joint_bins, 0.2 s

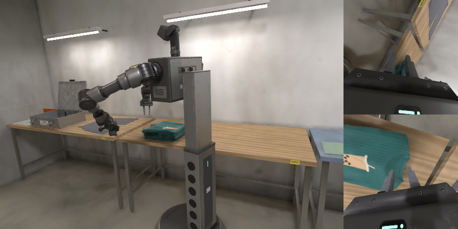R joints 96 16 -125 88 -55 6 -149, 563 -164 219, 3 3 -100, 75 66 4, 33. L joints 66 44 -119 95 9 -12 -18, 560 186 133, 53 -59 -61, 40 -46 79, 23. Torso joints 915. Base. Camera -898 1144 646, 65 -73 -23, -76 -65 -6

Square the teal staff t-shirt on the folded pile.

128 129 128 128 128 128 127 77 128 127 128 127 128 128 128 53 128 133 128 136
